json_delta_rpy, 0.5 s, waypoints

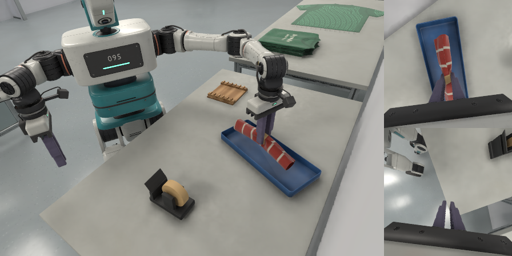R 437 -244 128, 9 1 -100, 99 11 9, 12. L 572 387 78, 0 0 -100, 16 -99 0, 18. Base. Camera 1096 -23 659, -74 23 -63, 36 93 -8

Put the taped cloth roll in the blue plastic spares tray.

{"right": {"position": {"x": -0.5, "y": -0.3, "z": 0.2}}, "left": {"position": {"x": 9.5, "y": 7.5, "z": -0.7}, "rotation": {"roll": 0.4, "pitch": 0.0, "yaw": 2.3}, "grip": 0.07}, "base": {"forward": 0.1, "left": 0.0, "turn_left": 0.0}}
